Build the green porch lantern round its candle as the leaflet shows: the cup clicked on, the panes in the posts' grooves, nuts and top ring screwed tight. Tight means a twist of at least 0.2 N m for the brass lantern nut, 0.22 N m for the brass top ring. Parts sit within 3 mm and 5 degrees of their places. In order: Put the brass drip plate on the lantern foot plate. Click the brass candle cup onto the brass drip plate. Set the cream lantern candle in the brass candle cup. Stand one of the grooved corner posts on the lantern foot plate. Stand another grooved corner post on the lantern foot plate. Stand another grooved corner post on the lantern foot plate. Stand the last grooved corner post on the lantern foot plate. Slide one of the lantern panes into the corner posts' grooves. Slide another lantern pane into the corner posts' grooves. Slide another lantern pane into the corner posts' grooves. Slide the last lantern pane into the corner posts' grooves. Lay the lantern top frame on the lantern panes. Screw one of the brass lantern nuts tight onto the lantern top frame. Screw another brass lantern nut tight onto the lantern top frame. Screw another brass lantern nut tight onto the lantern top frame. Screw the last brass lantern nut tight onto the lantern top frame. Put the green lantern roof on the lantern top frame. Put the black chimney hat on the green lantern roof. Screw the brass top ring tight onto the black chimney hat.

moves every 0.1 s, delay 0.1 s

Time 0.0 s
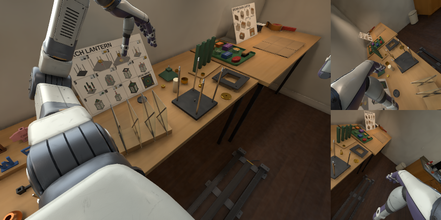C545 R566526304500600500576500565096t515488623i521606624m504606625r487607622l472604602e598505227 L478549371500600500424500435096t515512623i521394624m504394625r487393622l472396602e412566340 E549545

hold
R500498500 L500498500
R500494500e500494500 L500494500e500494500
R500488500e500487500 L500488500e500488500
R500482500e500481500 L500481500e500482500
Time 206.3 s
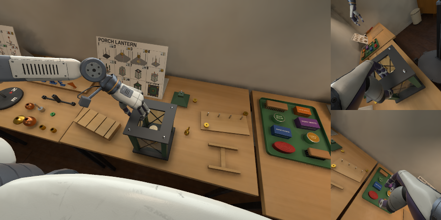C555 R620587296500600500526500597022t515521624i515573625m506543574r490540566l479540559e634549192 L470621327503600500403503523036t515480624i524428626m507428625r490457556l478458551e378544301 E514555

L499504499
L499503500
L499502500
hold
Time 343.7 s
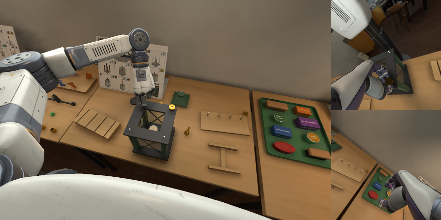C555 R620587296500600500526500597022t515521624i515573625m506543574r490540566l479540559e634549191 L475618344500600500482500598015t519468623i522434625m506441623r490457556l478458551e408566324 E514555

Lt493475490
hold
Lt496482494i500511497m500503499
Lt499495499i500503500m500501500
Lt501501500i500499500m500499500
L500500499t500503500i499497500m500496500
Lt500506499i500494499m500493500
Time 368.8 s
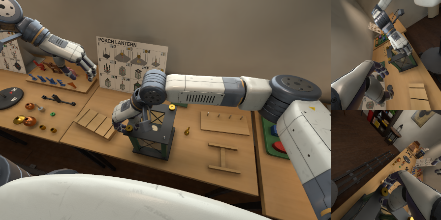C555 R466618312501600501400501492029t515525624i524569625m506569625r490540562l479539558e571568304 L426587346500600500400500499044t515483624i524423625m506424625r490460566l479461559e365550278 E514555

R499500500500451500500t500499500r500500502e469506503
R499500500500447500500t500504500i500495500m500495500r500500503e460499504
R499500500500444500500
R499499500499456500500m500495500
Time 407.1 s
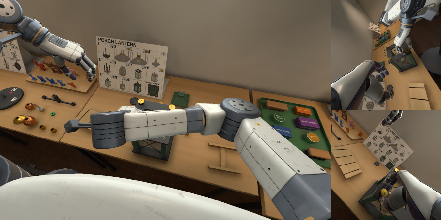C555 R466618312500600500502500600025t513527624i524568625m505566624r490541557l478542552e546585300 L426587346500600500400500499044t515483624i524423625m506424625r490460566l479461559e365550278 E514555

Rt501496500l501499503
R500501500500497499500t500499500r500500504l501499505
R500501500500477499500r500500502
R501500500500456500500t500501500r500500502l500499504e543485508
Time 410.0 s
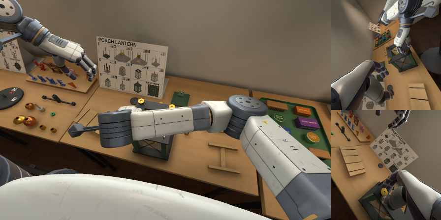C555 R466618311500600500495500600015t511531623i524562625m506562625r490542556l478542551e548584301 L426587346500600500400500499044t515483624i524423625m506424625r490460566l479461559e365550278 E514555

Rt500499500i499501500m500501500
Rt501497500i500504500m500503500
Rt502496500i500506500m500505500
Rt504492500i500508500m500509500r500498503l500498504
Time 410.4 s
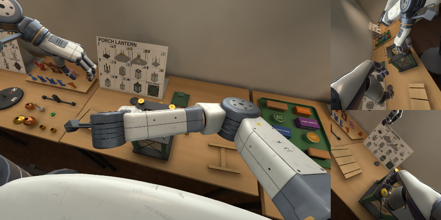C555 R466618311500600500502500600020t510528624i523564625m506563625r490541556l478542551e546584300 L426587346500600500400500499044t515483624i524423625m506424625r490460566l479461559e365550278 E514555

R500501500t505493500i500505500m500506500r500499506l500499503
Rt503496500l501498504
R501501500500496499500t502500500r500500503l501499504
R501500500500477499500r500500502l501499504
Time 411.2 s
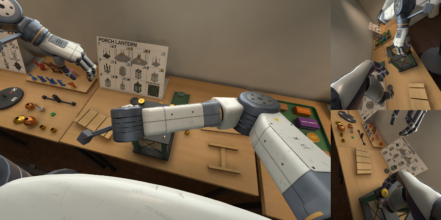C555 R466618312501600500453500588034t515522624i524572626m506571625r490540564l478539559e560580302 L426587346500600500400500499044t515483624i524423625m506424625r490460566l479461559e365550278 E514555

R500499500500486501500
hold
Rt500505501i500493500m500495501
Rt500511501i500488500m500489501
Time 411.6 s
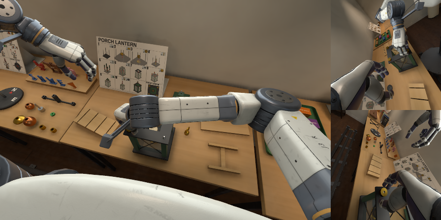C555 R466618312501600501428500570034t515522624i524572626m506571625r490540566l479539559e567578302 L426587346500600500400500499044t515483624i524423625m506424625r490460566l479461559e365550278 E514555

Ri500493499m500490500
Rt500505500i500494500
Rt500505498i499496499m500499499
Rt501511496i499492498m500496497r500501498l500500498
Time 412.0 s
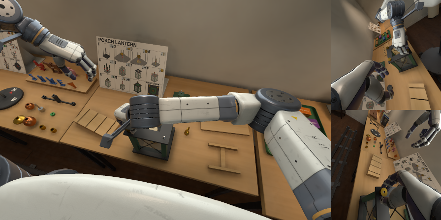C555 R466618311500600500428500570019t515529625i524564626m506563626r490540566l479539559e567578302 L426587346500600500400500499044t515483624i524423625m506424625r490460566l479461559e365550278 E514555

R500500500500501500500t501512496r500500497l501500497
R500500500500507500500t501513496m500495497
R499499499500514500500t502516495i498491497m500494498r500500497l501501497e490502501
R499499499500518500500t502517495i498490497m500493498r500500497
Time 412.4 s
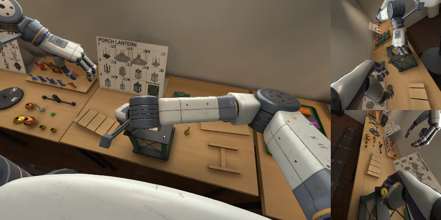C555 R466618311500600500431500573018t515529624i524563626m506562625r490540563l479539557e566578302 L426587346500600500400500499044t515483624i524423625m506424625r490460566l479461559e365550278 E514555

R499499500500519500500t504518494m499492497l500500498
R499500500500520500500t505520493i498490496m499490496r500500497l500500498
R499500500500520500500t506522492i498490496m499489495l500500498
R499499500500519500500t507523492i498489496m500488495r500501497l500501498e482502500
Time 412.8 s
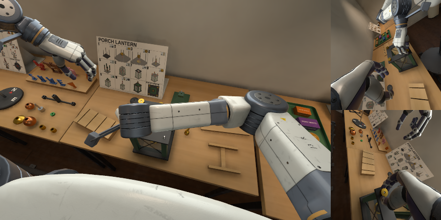C555 R466618311500600500456500590016t512530624i524561625m506563625r491540560l479540554e558581302 L426587346500600500400500499044t515483624i524423625m506424625r490460566l479461559e365550278 E514555

R500499501500519500500t508523491l500501498
R500499501500520500500t509524491i498489496m500487494
R500499501500519499500r499501499l500501499
R500499501500514499500
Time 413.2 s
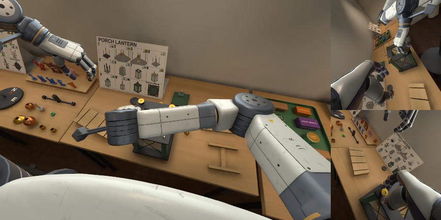C555 R466618311500600500479500598015t511531623i525560625m506563625r491541557l479541552e553582302 L426587346500600500400500499044t515483624i524423625m506424625r490460566l479461559e365550278 E514555

R500499501500510500500t510522492m499488495r499501499
R500499501501507500500
R500499501501507500500t511521493i497491497m499489495r500502499
R500499501500507500500t511520493i497492497
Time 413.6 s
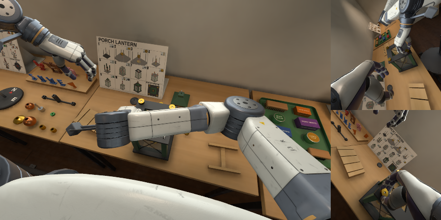C555 R466618311500600500495500600015t511531623i525560625m506563625r490542556l478541551e548584301 L426587346500600500400500499044t515483624i524423625m506424625r490460566l479461559e365550278 E514555

R500499501500506500500t512520493m500490496
R500500501500504500500
hold
R501499501
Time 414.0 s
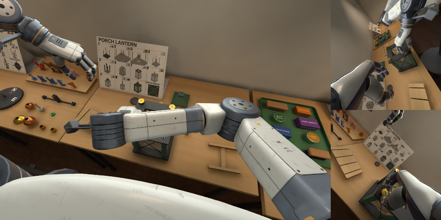C555 R466618311500600500502500600016t513531624i524560625m506563625r490543556l478542551e546584300 L426587346500600500400500499044t515483624i524423625m506424625r490460566l479461559e365550278 E514555

hold
hold
Rt505510497i499496498m500495498
Rt499500500i500500501m500499500
Rt500498500i500502500m500502500
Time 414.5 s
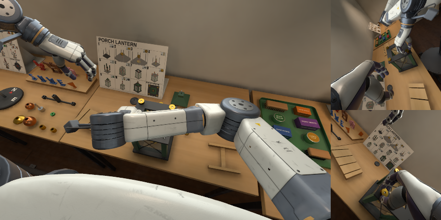C555 R466618311500600500502500600017t514530624i525560625m506563625r490543556l478542551e546584300 L426587346500600500400500499044t515483624i524423625m506424625r490460566l479461559e365550278 E514555

Rt500496500i500504500m500504500
Rt501491500i501512500m500511500r500499502l500499501
Rt502490500i500514500r500500504l501497503
Rt502493500i499509500r500499505l500498505
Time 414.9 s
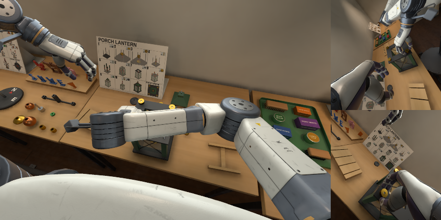C555 R466618312500600500503500600031t513523624i525569625m506570625r490543557l478541552e546584300 L426587346500600500400500499044t515483624i524423625m506424625r490460566l479461559e365550278 E514555

Rt501498500r500497505l500499503
Rr500497504l500500502
Rr500498503l500501503
Rr500500502
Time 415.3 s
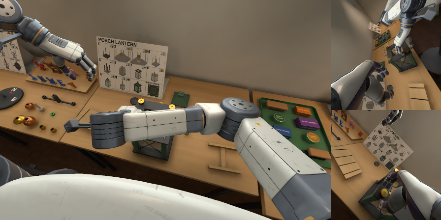C555 R466618312500600500503500600041t515519624i524575625m506574625r490540563l478539556e546584300 L426587346500600500400500499044t515483624i524423625m506424625r490460566l479461559e365550278 E514555

Rr500500502
Rl501500501
Rr500500502
hold
Rt500503500i500497500m501497500l500499501
R501500500t501507499i499497500m500496499r500501499
R502500500500496500500t500503500i500497500m500497500r500501500
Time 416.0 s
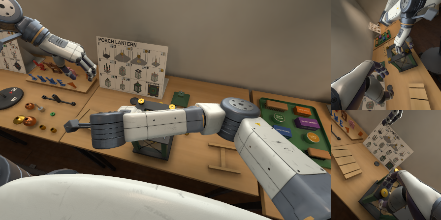C555 R466618311500600500502500600039t515519624i524574625m506574625r490540566l479540559e546584300 L426587346500600500400500499044t515483624i524423625m506424625r490460566l479461559e365550278 E514555

R502501500500477500500t501509499i499496500m500495499r500501499l500500499e522491505
R501501500500456499500t500498500i500501500m500501500r500500501l501500500
R502500501500445500500i500501500m500501500
R501499500499446501500t499496501i500501500e546483503
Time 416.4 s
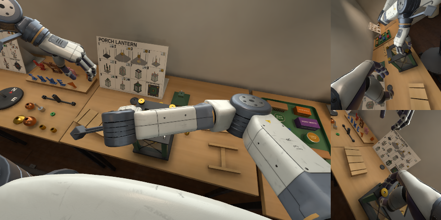C555 R466618311501600500472500596028t516527623i523570625m506569625r490541566l478539559e555581302 L426587346500600500400500499044t515483624i524423625m506424625r490460566l479461559e366550278 E514555

R500498500500466501500
R499498500500486501500
hold
hold
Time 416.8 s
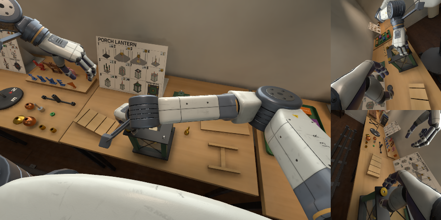C555 R466617311500600501429500570034t515522624i523571625m506571625r490540566l479539559e567576303 L426587346500600500400500499044t515483624i524423625m506424625r490460566l479461559e365550278 E514555

hold
Rt500511500i500489500m500489500
Rt501509498i500497499m500497499r500500499
Rt500504500i500497500m500497500
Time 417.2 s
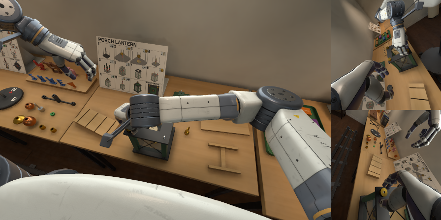C555 R466617311500600500428500570024t515527625i523566626m506566625r490540566l479539559e567576303 L426587346500600500400500499044t515483624i524423625m506424625r490460566l479461559e365550278 E514555

Ri500499500m500498500
R500500500t501513497i499492499m500493499r500500499l500500499
Rt503526491i499486496m500487495r500500497l500500497
Rt504532486i498484494m499486493
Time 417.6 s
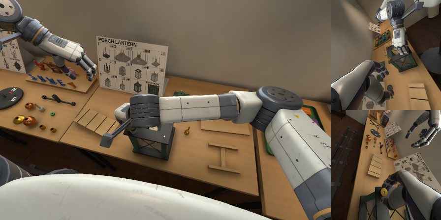C555 R466617311500600500428500570018t515530624i523564625m506563625r490540565l479539559e567576303 L426587346500600500400500499044t515483624i524423625m506424625r490460566l479461559e365550278 E514555

Ri498484494m499487494r500500497l501500497
R499500500500504500500t504531487i497483494m499487494r500500497l501501498
R499500500500511500500l501501498
R499500500500517500500t504530487m500488495r500500497l500500498
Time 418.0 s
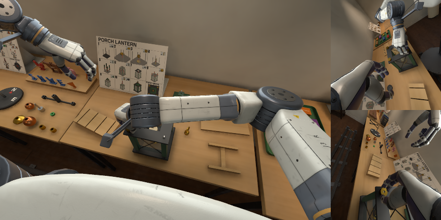C555 R466617311500600500430500571015t515532624i524564625m505561624r490540562l479539556e567577303 L426587346500600500400500499044t515483624i524423625m506424625r490460566l479461559e365550278 E514555

R499500500500519500500t505528488i498484495l500500498
R499500500500520500500t506527489i498486495m500489495r500501497l500500498
R499500500500520499500t507525491i498487496l500501498
R499500500500519499500t509523491i498489496m500489495r500501498
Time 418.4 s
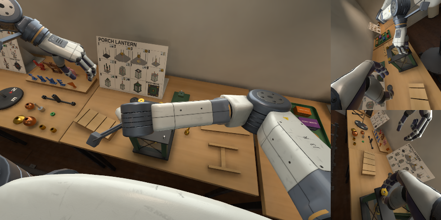C555 R466617311499600500453500588015t510532623i524562625m506562624r490541558l479540553e559580302 L426587346500600500400500499044t515483624i524423625m506424625r490460566l479461559e365550278 E514555

R499500501500519499500t511522492i498490497m500489496r499501498l500501499
R499500501500519500500t512521493i498491497m499489496l500501499
R500500501500520500500t514521493i498492497m499490496r499501499e481503498
R500500501500517500500t514520493r500502499
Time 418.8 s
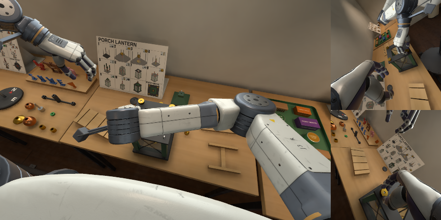C555 R466617311500600500478500598015t508532623i524561625m506563625r490542556l478541551e552582302 L426587346500600500400500499044t515483624i524423625m506424625r490460566l479461559e365550278 E514555

R499500500500512500500t515520493m500491496
R498500500500508500500t515519494m500493497
R498500500500507499500t516520493i497490497
R498500500500507500500t517521493m500492497
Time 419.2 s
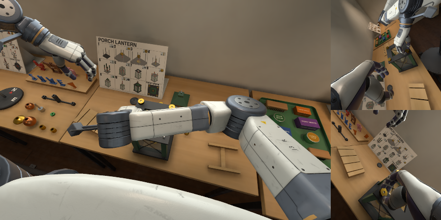C555 R466618311500600500494500600014t508532623i525562625m506561624r490543556l478541551e548583301 L426587346500600500400500499044t515483624i524423625m506424625r490460566l479461559e365550278 E514555

R498500501500507500500
R498500501500505500500t509511497i499495498m500496498
R497500500500503500500t499500500i500499500m499500500
Rt500498500i500502500m500502500
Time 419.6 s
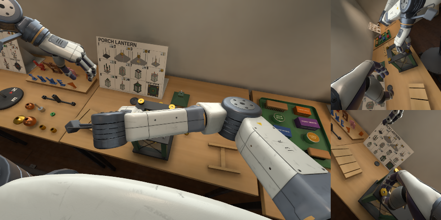C555 R466618312500600500502500600015t508532623i524562625m506561624r490543556l478541551e547584301 L426587346500600500400500499044t515483624i524423625m506424625r490460566l479461559e365550279 E514555

R498500500t501496500i500505500m500504500
Rt504492500i500509500m501509500r500499502l500499501
Rt507491500m500510500r500496503l501497503
Rt507494501i499504501m500506501r500499505l500498505
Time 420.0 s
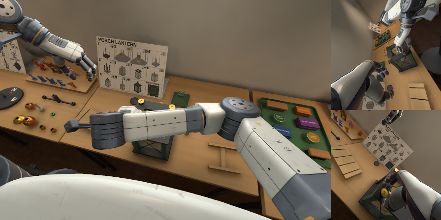C555 R466618311500600500503500600024t508527623i525567625m506566624r490543556l478541551e546584300 L426587346500600500400500499044t515483624i524423625m506424625r490460566l479461559e365550278 E514555

Rt505498501i499501500r500499503
R501500501500487500500r500501505l500500503
R501500501500465500500m500499500e534488507
R502500500500449500500t500501500l501500502
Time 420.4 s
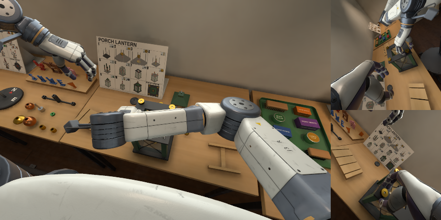C555 R466618311500600500497500600035t515521624i524571625m506572625r490541561l478539556e548584301 L426587346500600500400500499044t515483624i524423625m506424625r490460566l479461559e365550278 E514555

R503500499499443500500r500500502
R502499500500454501500l501500502e538486501
R500498501500476501500
R499499500500493501500r500499501l500500502
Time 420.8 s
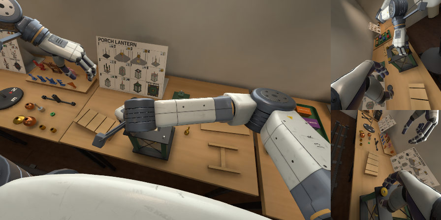C555 R466618312501600501430500571034t515522624i524571625m506571625r490541565l479539558e566576303 L426587346500600500400500499044t515483624i524423625m506424625r490460566l479461559e365550278 E514555

hold
Rt500511500i500489500m500489500r500499501
hold
Rt500503500i500499500m500499500
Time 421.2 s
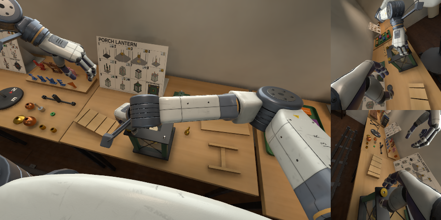C555 R466617312500600500428500570030t515524624i524569625m506569625r490540566l479539560e567577303 L426587346500600500400500499044t515483624i524423625m506424625r490460566l479461559e365550278 E514555

Rt501512496i499496498m500496497r500500498l500501498
Rt502522492i498490496m500491495r500500497l501500497
Rt503528489i498486496m499487495l501500497
R499500500500504500500t504529488i498485495m499487495r500500497l501501497
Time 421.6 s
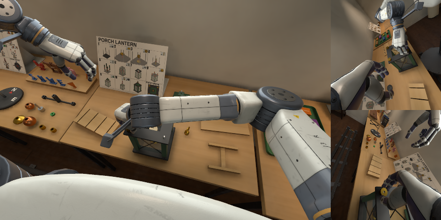C555 R467618311500600500428500570018t515531624i524565625m506563624r490540564l479539558e567577303 L426587346500600500400500499044t515483624i524423625m506424625r490460566l479461559e365550278 E514555

R499500500500511500500t503522492i498489497m500491497r500500497l501500497
R499500500500517500500t503524491r500500497l500500498
R499500500500519500500t504522492r500500497l500500498
R498500500500520500500t505523491i498489496m499491496r500500497l500500498
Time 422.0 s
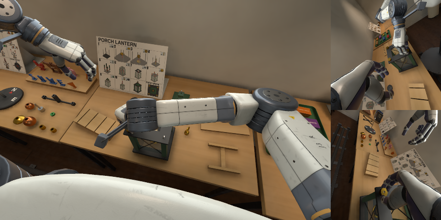C555 R466618311500600500441500581016t513532623i524564625m506562624r490540560l479539555e563579303 L426587346500600500400500499044t515483624i524423625m506424625r490460566l479461559e365550278 E514555

R498500500500520499500t507525490i498488496m499489495l500501498
R498500500500520499500t509528489i498487496r500501498l500501498
R499500500500519500500t510527489i498488496m500489495e482501500
R499500501500519500500l500501499
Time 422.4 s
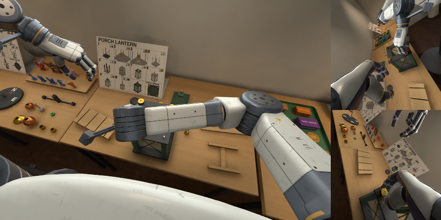C555 R466618311500600500465500594014t509532623i524562625m506562624r491540558l479540552e556581302 L426587346500600500400500499044t515483624i524423625m506424625r490460566l479461559e365550278 E514555

R499500501500520500500t513525490i498490496r499501499l500501499
R499500500500517500500
R499500500500512499500t516524491i497492497r499501499
R499499501500509499500t517523491r500502499
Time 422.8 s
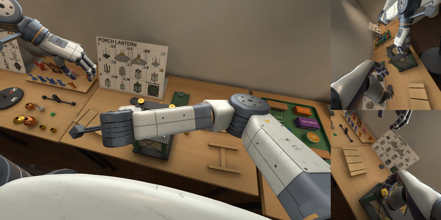C555 R466618311500600500489500599014t507533622i525561624m507563624r490541557l478542551e550582301 L426587346500600500400500499044t515483624i524423625m506424625r490460566l479461559e365550278 E514555

R498499500500508500500t517522492m499489495
R498499500500507500500t517523492i498490497m499490496
R498500500500507500500t518523491
R497499500500505500500t510512497i499495498m500496498
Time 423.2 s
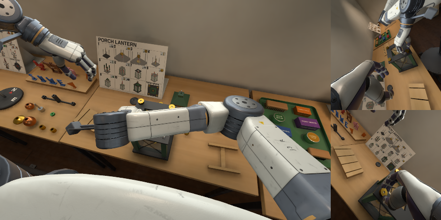C555 R466618311500600500498500600013t508533623i524563624m506561624r490543556l478542551e548583301 L426587346500600500400500499044t515483624i524423625m506424625r490460566l479461559e365550278 E514555

R497499501500503500500t500499500i499500500m501501500
Rt500497500i499502500m501504500
Rt501496500i499504500m500505500
Rt504492501i500508500m500509501r500499502l500499501
